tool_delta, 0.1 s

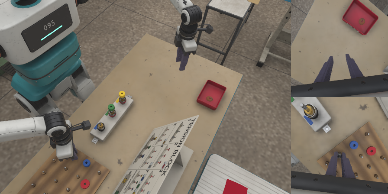R -251 887 324, 0 100 0, 23 0 -97, 13. L 187 786 725, 0 100 0, 21 0 -98, 44. Base. Camera 915, 3 83 56, 100 -3 0

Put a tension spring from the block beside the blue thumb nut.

R500500501500500500513 L500500500 B500500500
